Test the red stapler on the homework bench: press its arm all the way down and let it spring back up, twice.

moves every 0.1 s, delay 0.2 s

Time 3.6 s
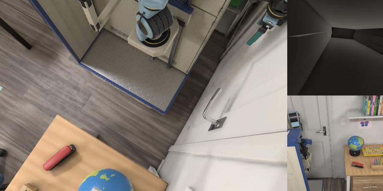C577 R597689353500600500449500414080e514602377

hold
R498499498500501500500
R495499495500502500496
R491498491500503500500
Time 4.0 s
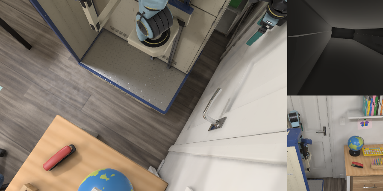C577 R597689353500600500449500414080e514602377

R487496488500504500495
R482495483500506500500
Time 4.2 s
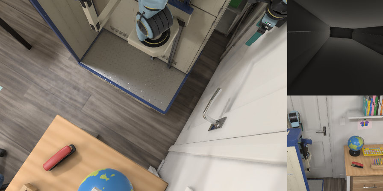C577 R596689352500600500447500415076e513602378

R477496479500507500495
R472497476500509500500
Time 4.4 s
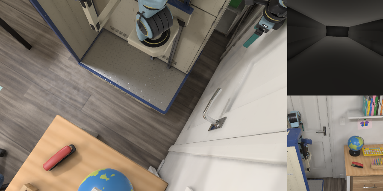C577 R593688349500600500445500417071e512601379

R468497474500510500493
R464497473500511500500
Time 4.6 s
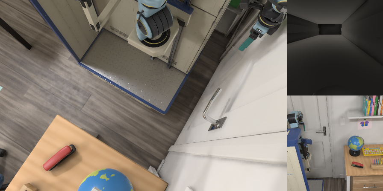C577 R586687342500600500438501421066e508602383

R460496473500512500494
R457497471500512501500
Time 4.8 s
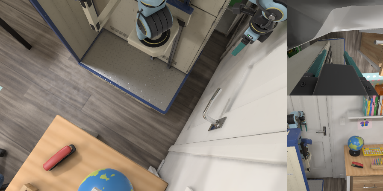C577 R580686338500600501434501425059e507602385

R457498469499512501494
R457501470499512501500
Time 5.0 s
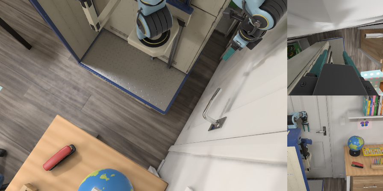C577 R572686332501600501427501432053e505602388

R458503472500512501493
R458503473500512500500
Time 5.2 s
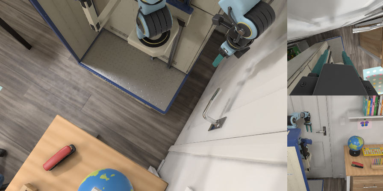C577 R562686325500600500421501438047e504603390

R458501473500512500494
R459498474499512501500
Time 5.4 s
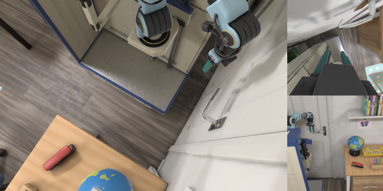C577 R553687319500600501416501446040e504603391

R458498475499512501494
R457499476500512501500
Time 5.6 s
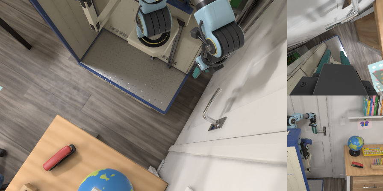C577 R544687313501600501411501454033e504603391

R457500475500512500493
R456502476500512500500
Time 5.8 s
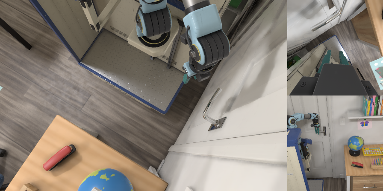C577 R535686308501600500408501462027e504603390

R455504478499512501494
R456505478499512501500
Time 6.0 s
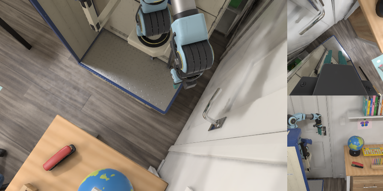C577 R526686302501600501404501470020e505602388

R458506477500512501495
R457507477500512501500
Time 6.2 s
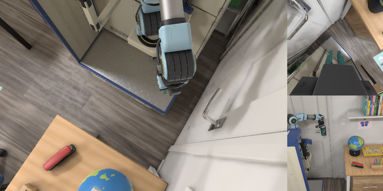C577 R516688298501600500402501479014e505602385

R456507477500512501497
R457507479500512500500
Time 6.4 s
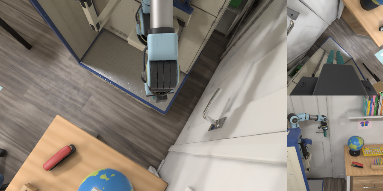C577 R507689293500600501401501488009e506601381

R457508479499512500495
R458508479499512501500
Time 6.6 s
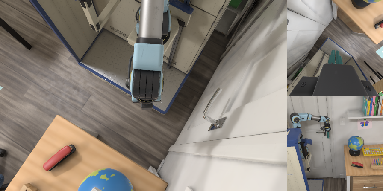C577 R498691288500600501400500497002e506601375

R457508477500512501500
R458509477500512500500
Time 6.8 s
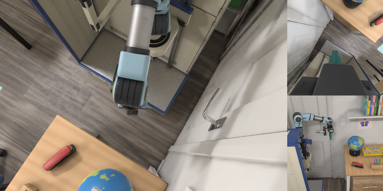C577 R488693283501600500400501506000e506602369

R458511480499512500500
R458512482499512501500
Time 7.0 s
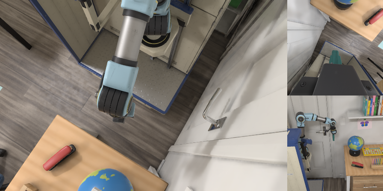C577 R479694278501600501401500515000e505602361

R457511482500512501500
R457512482500512500500
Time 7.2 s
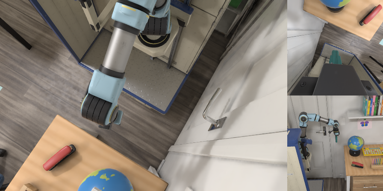C577 R470697274501600500403501524000e504604354

R455515482500512500500
R455517482499512501500
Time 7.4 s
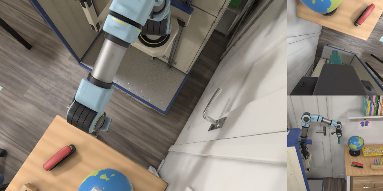C577 R461699270501600501406500533000e502606346

R456518481499512501500
R457518482500512500500
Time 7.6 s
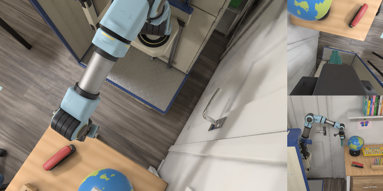C577 R451703266501600501409500541000e498609338

R459519484500512500500
R462522485499512501500
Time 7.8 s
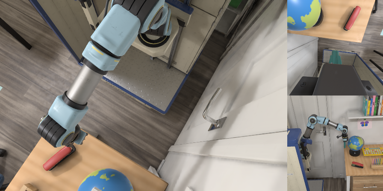C577 R442707261501600501413500549000e495613331

R465525484499511501500
R470527485499510500500
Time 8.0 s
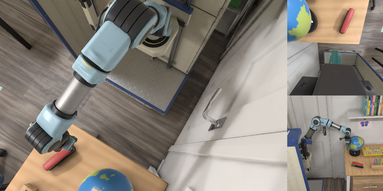C577 R433711258501600501418500557000e490618323

R475528487499509500500
R480526490500509501500
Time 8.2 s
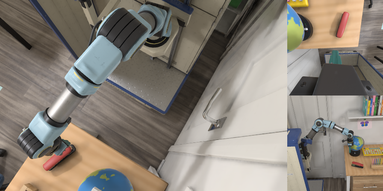C577 R426717254501600501423500564000e485623317

R483524492500508501500
R487521495499506500500
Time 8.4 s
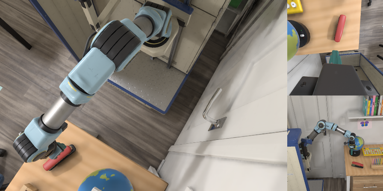C577 R420724252501600500427500569000e481628312

R492518497499505500500
R495513498500504501500
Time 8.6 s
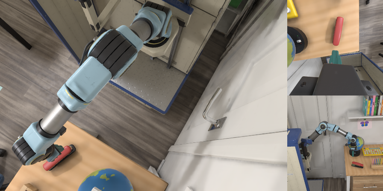C577 R417729250500600501431500573000e479632309

R498510498
R499505499500501500500
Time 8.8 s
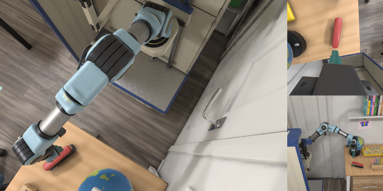C577 R416732249501600500434500575000e477635307

hold
hold
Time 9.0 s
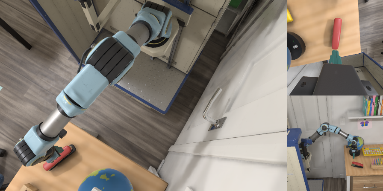C577 R415734249500600501435500576000e476636306

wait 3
R500499501
hold
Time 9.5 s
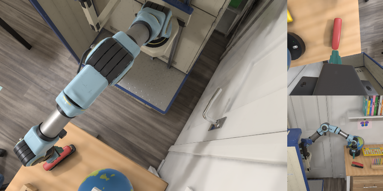C577 R415735249500600500435500576000e476636305

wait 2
R501501501
R501504501
R501505501
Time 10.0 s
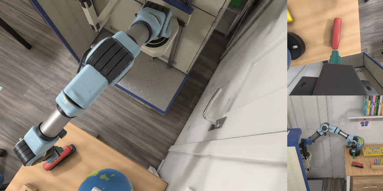C577 R415735249500600500435500576000e476636306

R501505501
R501505501
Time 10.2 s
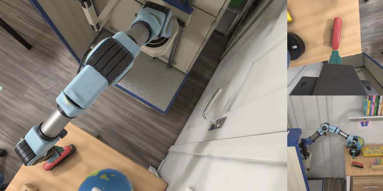C577 R415736249500600500435500576000e476636305

R500506500
R500506500
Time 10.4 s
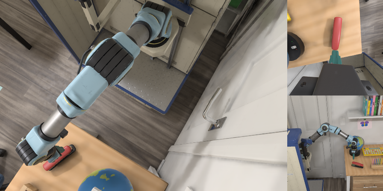C577 R415737249500600500435500576000e476637305

R500505500
R501504500
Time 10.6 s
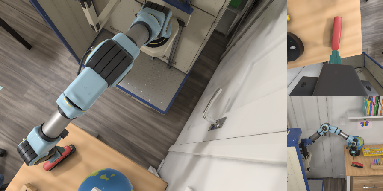C577 R415739249500600501435500576000e476637305

R500504501
R500505501
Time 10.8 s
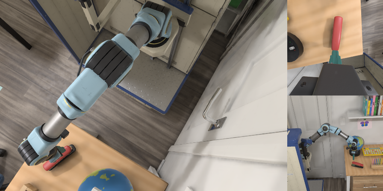C577 R415740249500600500435500576000e476638304

R500505501
R501505500
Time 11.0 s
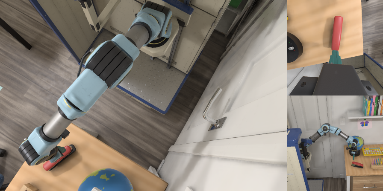C577 R415741249500600500435500576000e475638304

R500505500
R500505500
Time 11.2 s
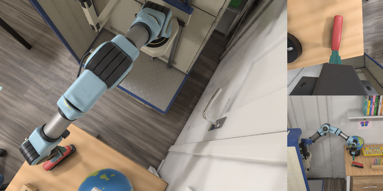C577 R416742249500600500435500576000e475639304

R500505500
R500505500
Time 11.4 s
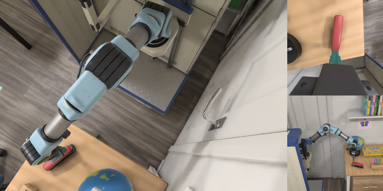C577 R416744249500600500435500576000e475639303

R500505501
R500505501
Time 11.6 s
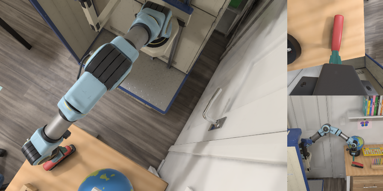C577 R416745249500600500435500576000e475640303

R500505500
R500504500
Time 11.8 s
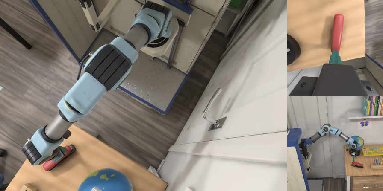C577 R416746249500600500435500576000e475640303

R500503501
R501503501
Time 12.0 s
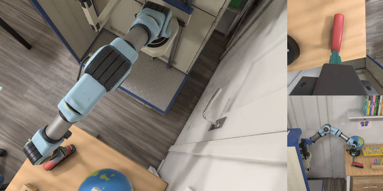C577 R416747249500600500435500576000e474641302

R501503501
R501502500
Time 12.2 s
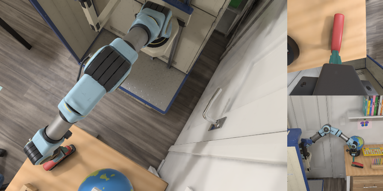C577 R415748249500600500435500576000e474641302

R501501500
R500501501
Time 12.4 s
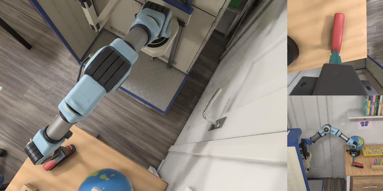C577 R416749249500600500435500576000e474641302

R500502501
R500502501
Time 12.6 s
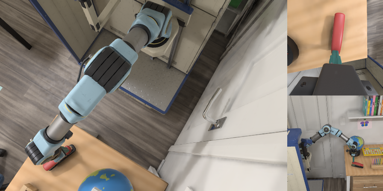C577 R416749249500600500435500576000e474642302

R500502500
hold
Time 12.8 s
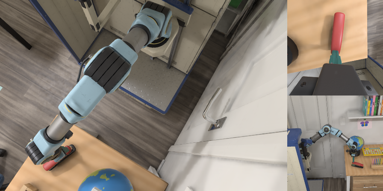C577 R416750249500600501435500576000e474642302

R500501500
R500499500
